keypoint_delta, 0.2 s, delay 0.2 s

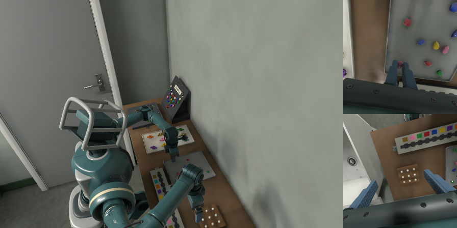R 43 888 504, 0 100 0, -31 0 95, 110. L -40 1074 908, 0 100 0, 26 0 -97, 13. Base. Camera 1124, -3 63 78, 100 5 0

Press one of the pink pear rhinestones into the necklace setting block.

R500500500 L457485580498500513504500488 B500500500
